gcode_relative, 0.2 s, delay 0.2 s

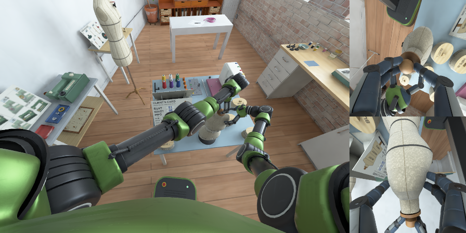R 587 -317 354, -17 80 -57, -98 -20 1, 72, tips 0 -46 145, 12 45 146, -12 40 147. L 581 -264 448, -28 -11 -95, 88 37 -30, 21, tips 0 19 145, 12 -18 146, -12 -20 146. Base. Camera 104 2 1096, 52 5 -85, 9 -100 0

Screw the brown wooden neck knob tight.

T1 G91 G1 X0.0 Y0.0 Z0.0 A0.0 B0.0 C0.0 S57.1
T2 G91 G1 X-0.5 Y-0.1 Z-0.1 A0.0 B-0.4 C-13.3 S6.7
T2 M100 (thumb) 0.0 2.7 1.2
T2 M100 (index) 0.0 -1.8 0.4
T2 M100 (middle) 0.0 -2.1 0.8
